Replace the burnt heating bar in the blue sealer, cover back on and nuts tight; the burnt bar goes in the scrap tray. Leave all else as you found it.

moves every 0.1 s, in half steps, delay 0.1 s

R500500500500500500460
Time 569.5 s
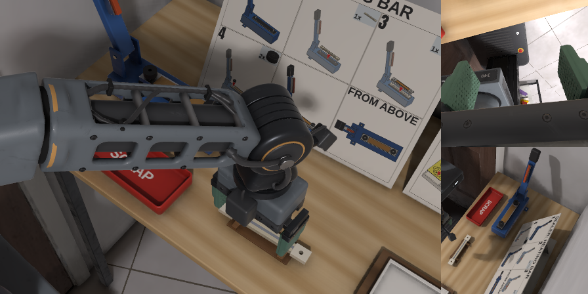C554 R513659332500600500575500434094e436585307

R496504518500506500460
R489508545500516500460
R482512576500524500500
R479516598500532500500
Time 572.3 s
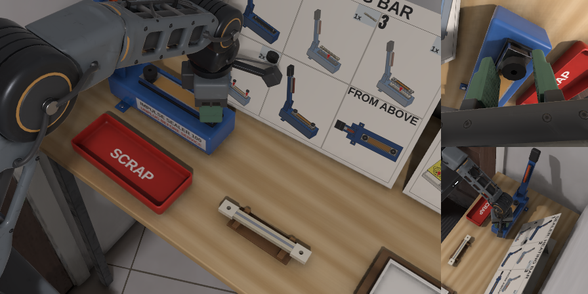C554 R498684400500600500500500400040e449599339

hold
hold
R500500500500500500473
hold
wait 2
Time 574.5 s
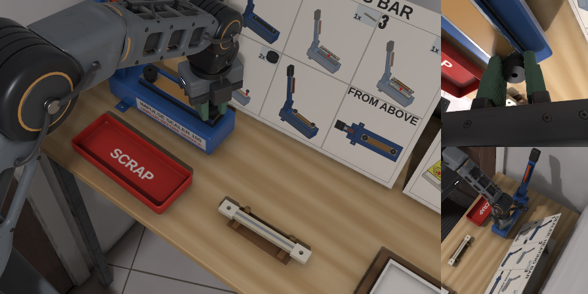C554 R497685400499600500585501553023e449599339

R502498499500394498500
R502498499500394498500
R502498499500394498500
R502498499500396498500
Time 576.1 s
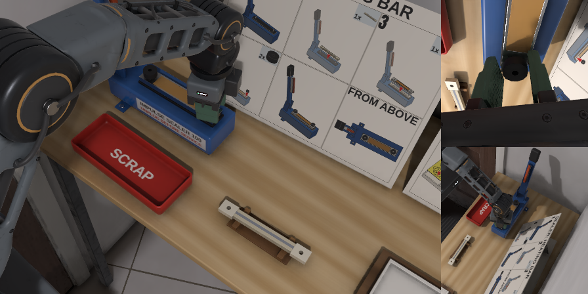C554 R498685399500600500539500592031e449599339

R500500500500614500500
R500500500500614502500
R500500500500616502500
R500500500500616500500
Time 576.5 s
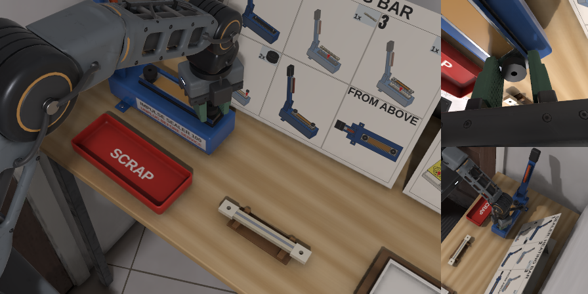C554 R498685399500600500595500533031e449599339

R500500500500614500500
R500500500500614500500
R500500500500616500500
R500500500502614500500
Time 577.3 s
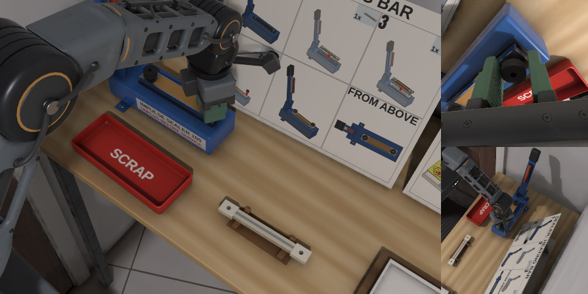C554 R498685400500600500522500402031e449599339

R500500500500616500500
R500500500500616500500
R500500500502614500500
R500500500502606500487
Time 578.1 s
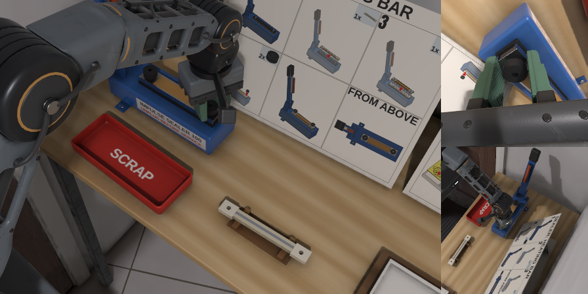C554 R498685400500600500410500457025e449599339

R500500500500390500500
R500500500500386498500
R500500498500386498500
R500500498499384498500
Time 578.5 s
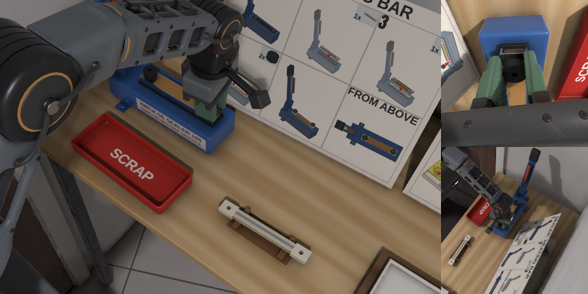C554 R498685400500600500460500408024e449599339

R500500498498384500500
R500500498498384500500
R500500498498386500500
R500500498500386500500
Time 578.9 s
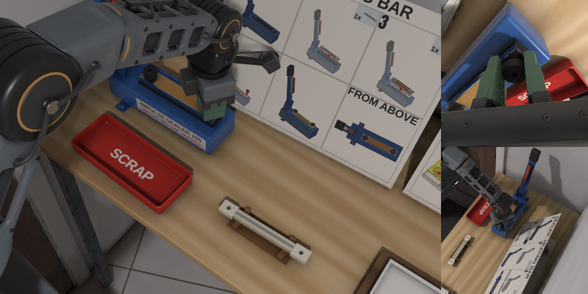C554 R498685400500600500542500409024e449599339

R500500498498386500500
R500498498499384498500
R500498498500384498500
R500498498500386498500
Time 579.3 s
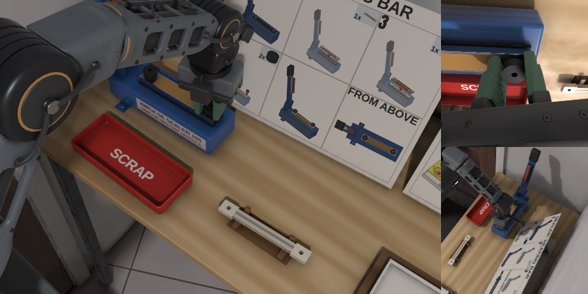C554 R497685400500600500596500470024e449599339

R500498498499386498500
R502498499499384498500
R502498499500384498500
R502498499500386498500
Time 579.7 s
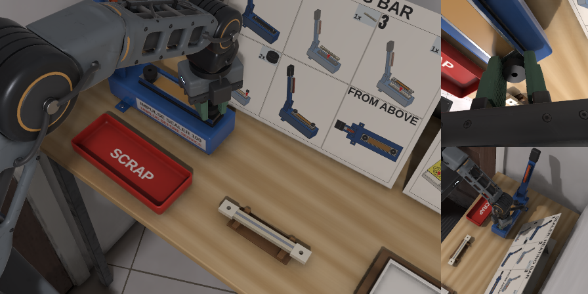C554 R497684400500600500586500551024e449599339

R502498499500386498500
R502498499500384498500
R502498499500386498500
R502498499500394498500
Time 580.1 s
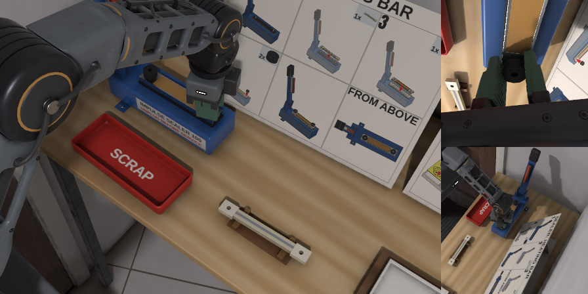C554 R497684400499600500519500598024e449599339

R502498499500432498500
R502498499500474498500
hold
hold
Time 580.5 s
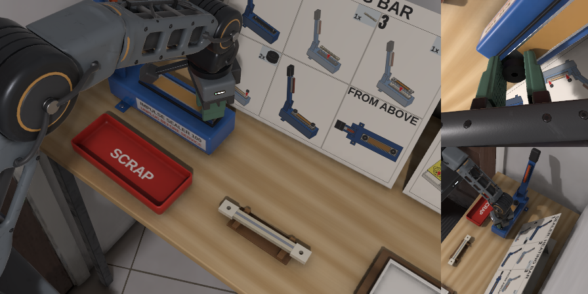C554 R497684400500600500469500595024e449599339

R502498499500498500515
R502498499500504500507
R502498499500544500500
R502500500500588500500
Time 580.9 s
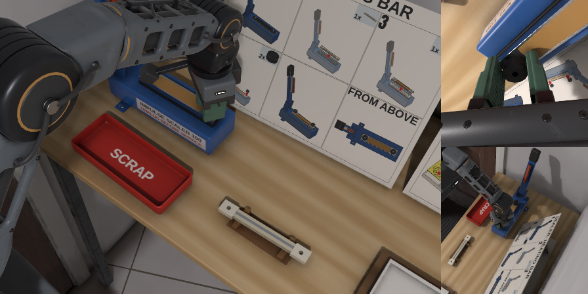C554 R498684399500600500472500596033e449599339

R500500500500612500500
R500500500500616500500
R500500500500614500500
R500500502500614500500
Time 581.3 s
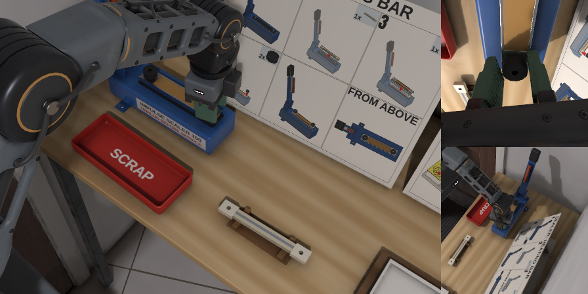C554 R498684399500600500549500587031e449599339

R500500500500614500500
R500500500500614500500
R500500500500614500500
R500500500502616500500
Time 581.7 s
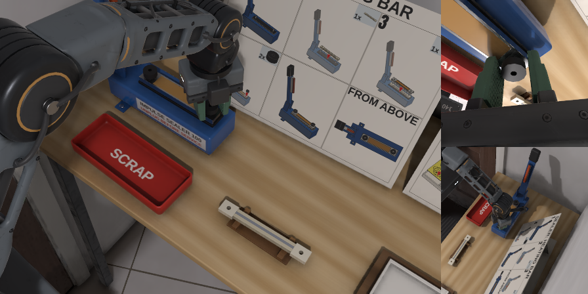C554 R498684400500600500597500522031e449599339

R500500500502616500500
R500500500500614502500
R500500500500614502500
R500500500500614500500
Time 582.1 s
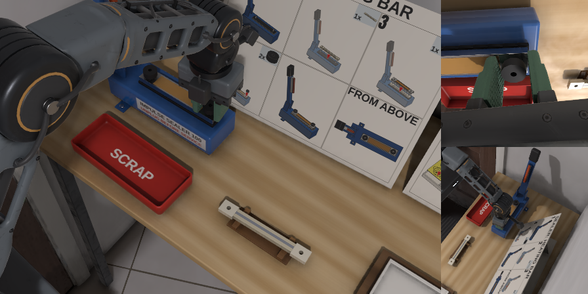C554 R498684400500600500582500443031e449599339

R500500498500614500500
R500500500502614500500
R500500500502616500500
R500498500500616500500
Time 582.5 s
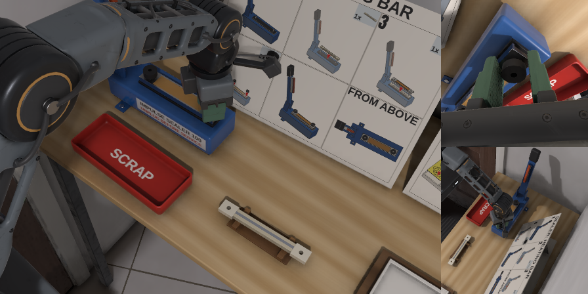C554 R498684400500600500512500401031e449599339

R500498500500614502500
R500500500500614500500
R500500500500616500500
R500500500502608500487
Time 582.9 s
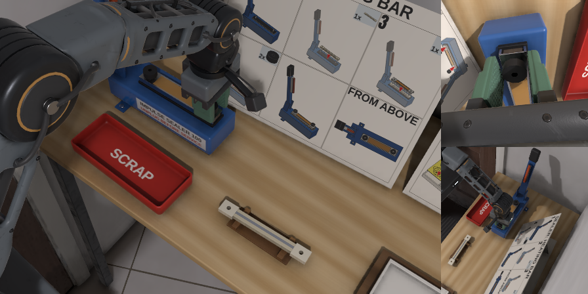C554 R498684399500600500434500425031e449599339

R500500500502570500500
R500500500500522500500
R500500500500460500500
R500500500500412500500
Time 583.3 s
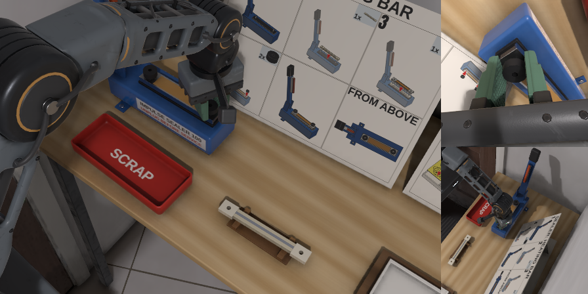C554 R498684399500600500411500454024e449599339

R500500500500390500500
R500500500500384498500
R500500500500384498500
R500500500498384500500
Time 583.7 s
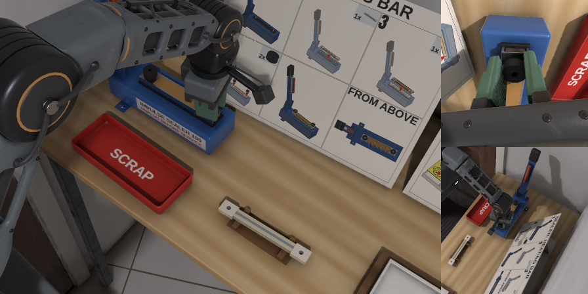C554 R498684400500600500471500404024e449599339

R500500498498386500500
R500500498500386500500
R500500498500386500500
R500500498500384498500
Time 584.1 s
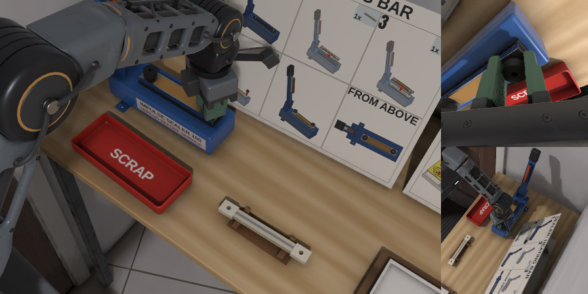C554 R498684400500600500551500414024e449599339

R500500498500384498500
R500500498499384498500
R500500498498386500500
R500500498498386500500
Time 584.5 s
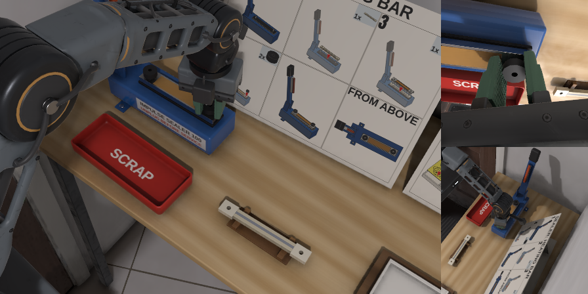C554 R497684400500600501598500481024e449599339

R501500496499386498500
R501500496500384498500
R503500497500384498500
R502500499499386498500
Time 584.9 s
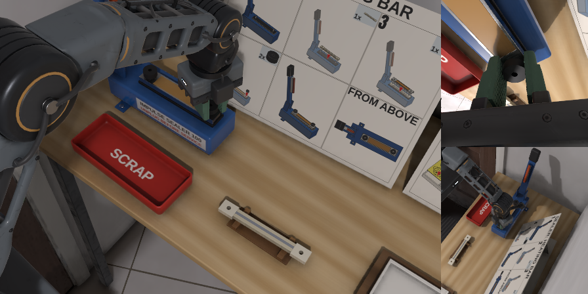C554 R497684400500600501580500560024e449599339

R502500499499386498500
R502500499499386498500
R502500499500384498500
R502500499500392498500
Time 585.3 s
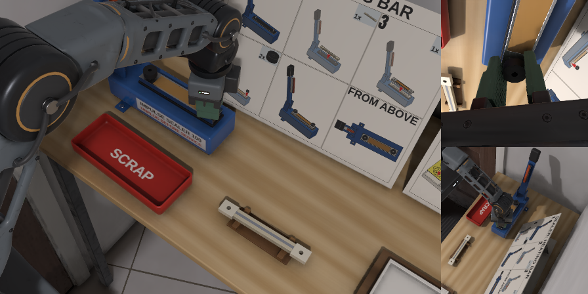C554 R497684400500600500509500600024e449599339

R502500499500432500500
R502500499500474500500
hold
hold
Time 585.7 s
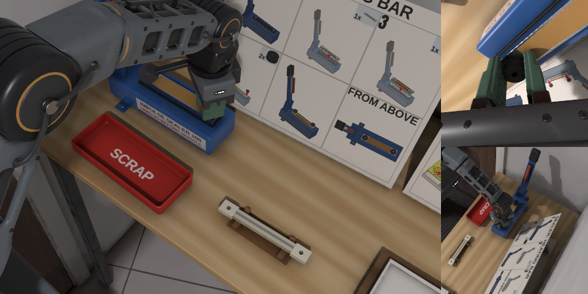C554 R497684400500600500468500595024e449599339

R502500499500500500515
R502500499500506500507
R502500499500544500500
R502500499500588500500
R502500499500612500500
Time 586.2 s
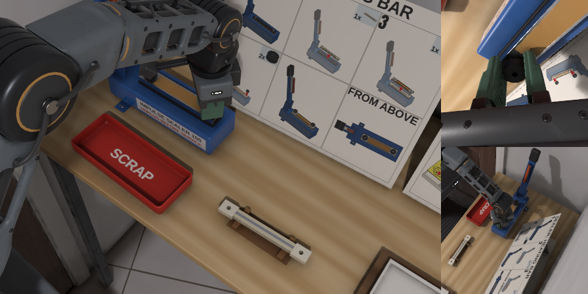C554 R497684400500600500487500599026e449599339

R502498500500616500500
R500498500500616500500
R500500500500616500500
R500500500500616500500
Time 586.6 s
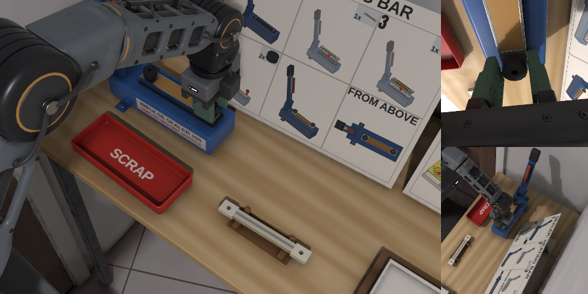C554 R498684399500600500566500575031e449599339

R500500500500614500500
R500500500500614502500
R500500500501614502500
R500500500500614500500
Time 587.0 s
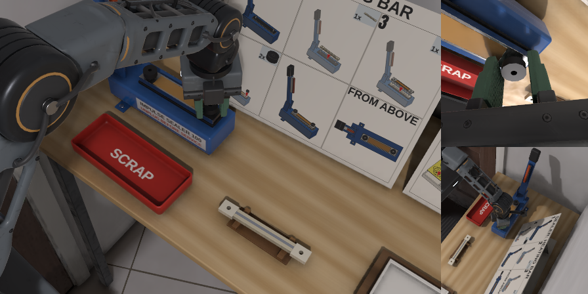C554 R498684399500600500600500502031e449599339

R500500500500616500500
R500500502500616500500
R500500500500614500500
R500500500500614500500
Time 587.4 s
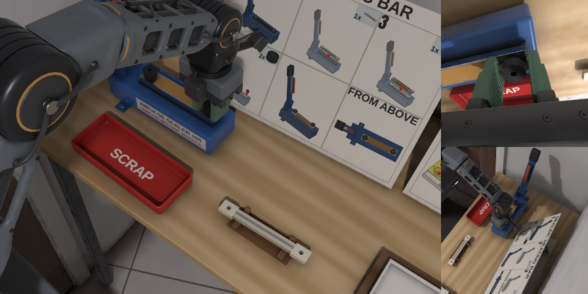C554 R498684400500600500568500427031e449599339

R500500500502614500500
R500500500502616500500
R500500498500616500500
R500500500500614502500
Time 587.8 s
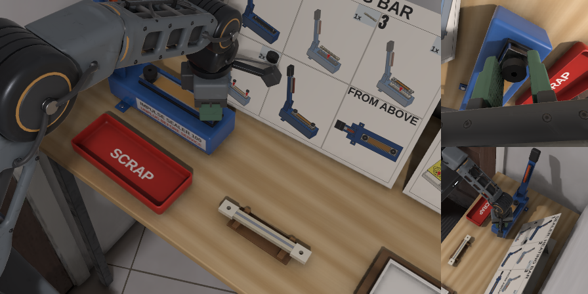C554 R498684400500600500491500400031e449599339

R500500500502614500500
R500500500502614500500
R500500500500608500488
R500500500500570500500
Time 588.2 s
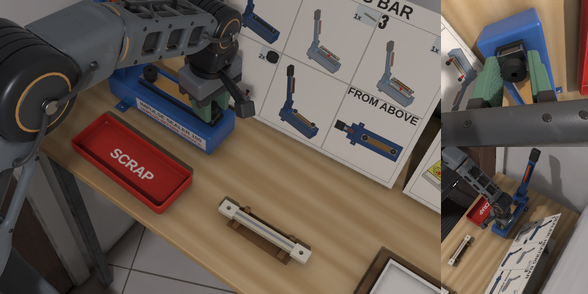C554 R498684399500600500420500439031e449599339

R500500500500522500500
R500498500500460500500
R500498500500412500500
R500500500500390500500
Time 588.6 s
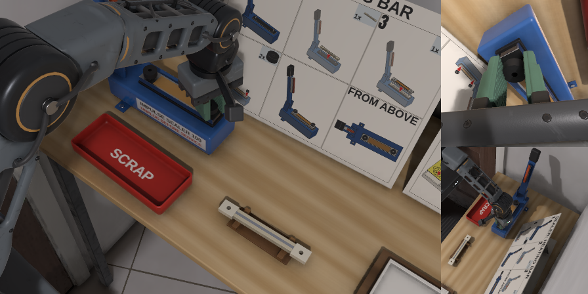C554 R498684400500600500420500440023e449599339

R500500500500386500500
R500500500500386500500
R500500500500384500500
R500500498500384498500
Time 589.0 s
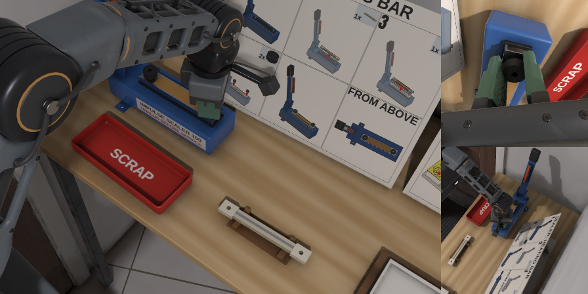C554 R498684400500600500491500400023e449599339

R500498498500386498500
R500498498498386500500
R500498498498386500500
R500498498499384498500
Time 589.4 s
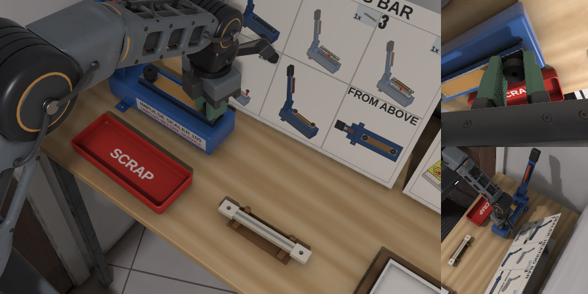C554 R498684400500600500568500426023e449599339

R500498498500384498500
R500498498500384498500
R500498498499386498500
R500498498499386498500
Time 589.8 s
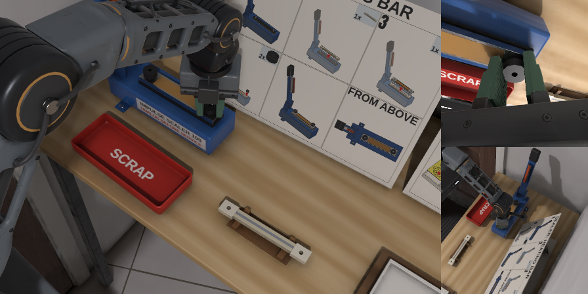C554 R497684400500600500600500502023e449599339

R501498496500384498500
R503498497500384500500
R503498497499386498500
R502498499500386498500
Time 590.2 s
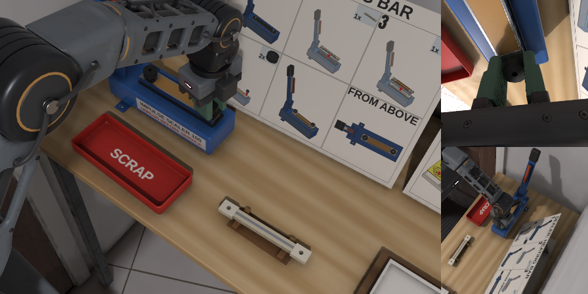C554 R497684400499600500566500575022e449599339

R502498499500386498500
R502498499500386498500
R502498499500392498500
R502498499500430498500
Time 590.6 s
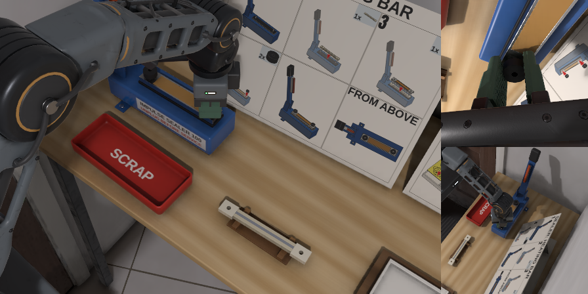C554 R497684400499600500489500599022e449599339

hold
hold
hold
R502498499500498500514
R502498499500504500508
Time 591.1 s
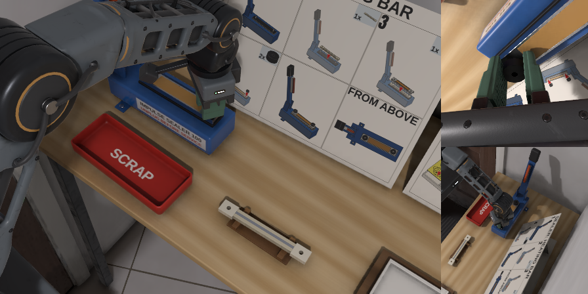C554 R497684400500600500468500595022e449599339

R502498499500544498500
R502500499500590500500
R500500500500612500500
R502500500500616500500
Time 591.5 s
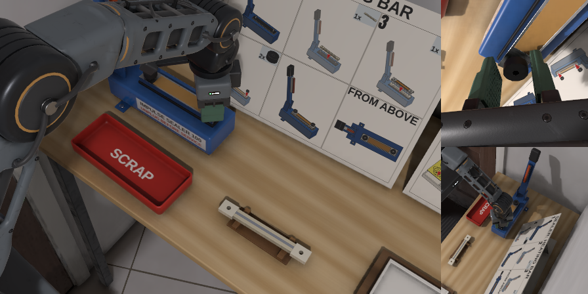C554 R498684399500600500498500600031e449599339

R500500500500614500500
R500500500500614502500
R500500500500614502500
R500500500500614500500
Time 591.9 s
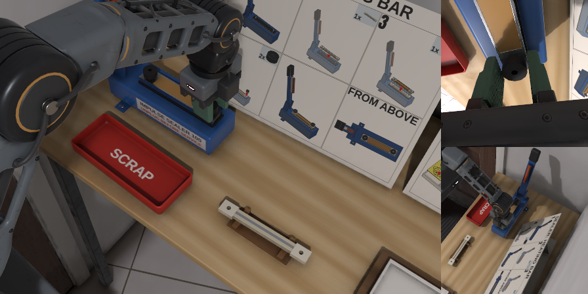C554 R498684399500600500573500568030e449599339

R500500500500614500500
R500500502500616500500
R500500500500616500500
R500500500500614500500
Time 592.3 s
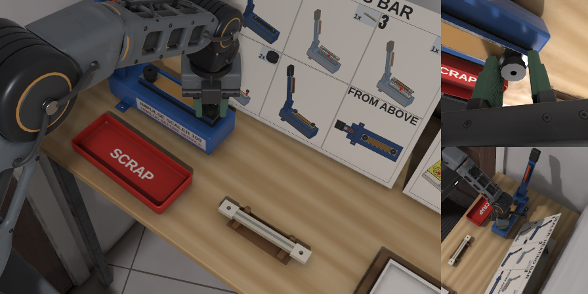C554 R498684400500600500600500491030e449599339

R500500500502614500500
R500500500502614500500
R500500500500616500500
R500498500500616500500
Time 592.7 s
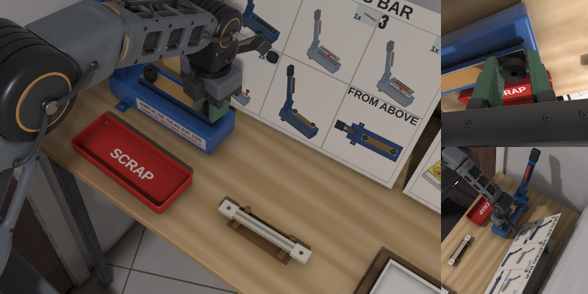C554 R498684400500600500560500420030e449599339

R500500500502614500500
R500500500502614500500
R500500500500614502500
R500500500500614502500
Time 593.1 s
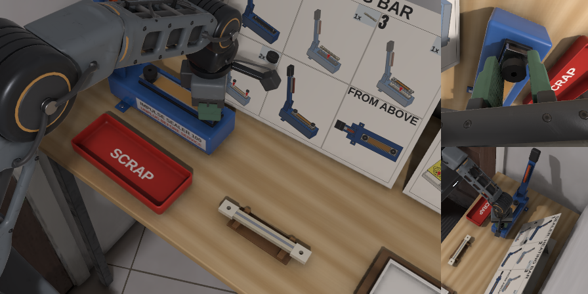C554 R498684400501600500481500402030e449599339

R500500500500614500500
R500500500500608500488
R500500500500572500500
R500500500500522500500
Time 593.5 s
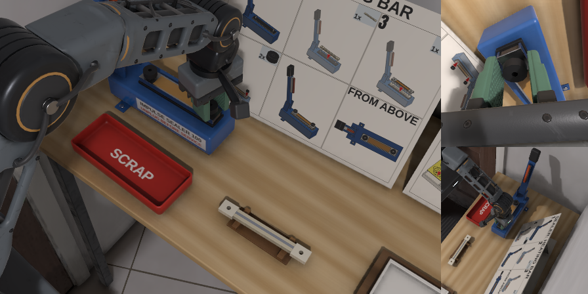C554 R498684400500600500415500447030e449599339

R500500498500460500500
R500500500500412500500
R500500500500390500500
R500500500500386500500
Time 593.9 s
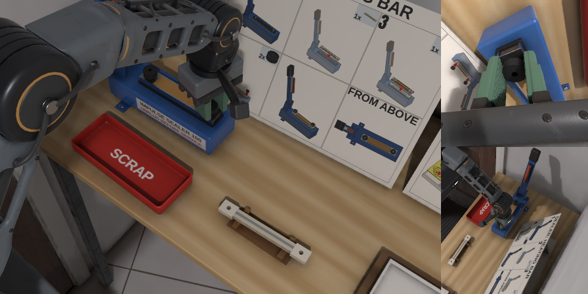C554 R498684400500600500427500432024e449599339

R500500500500384500500
R500500500500384500500
R500500498500386500500
R500498498500386500500
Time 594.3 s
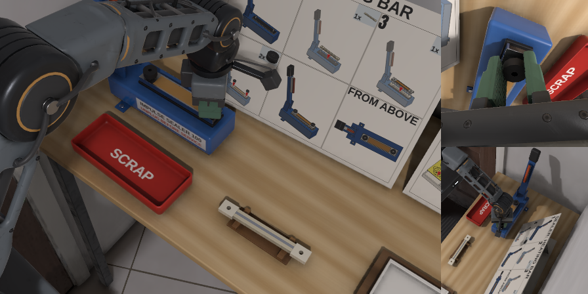C554 R498684400500600500502500400024e449599339

R500498498500384498500
R500498498500384498500
R500498498500386500500
R500498498498386500500
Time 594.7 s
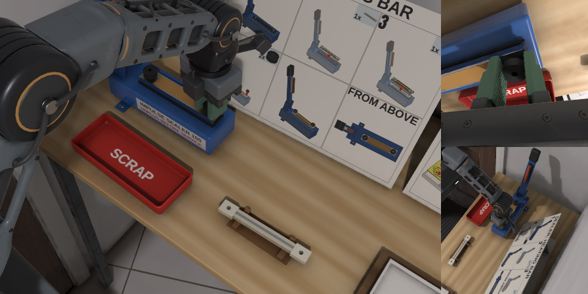C554 R498684400500600500576500435024e449599339

R500498498499386498500
R500498498498386500500
R500498498500384500500
R500498498500384498500
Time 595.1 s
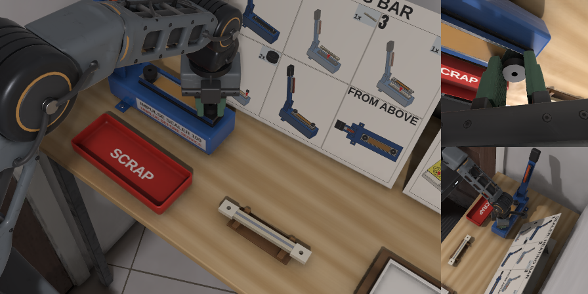C554 R497684400500600500599500512024e449599339

R502498499500386498500
R502498499500386498500
R502498499500386498500
R502498499500384498500
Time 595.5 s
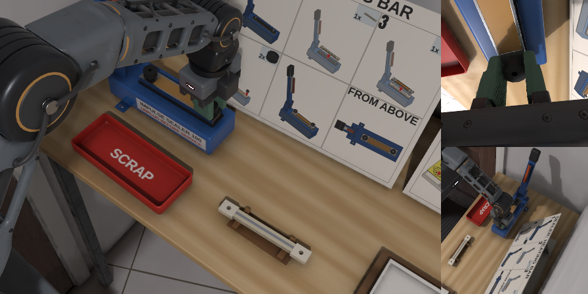C554 R497684400499600500558500582023e449599339

R502498499500384498500
R502498499500392498500
R502498499500432498500
R502498499500474498500
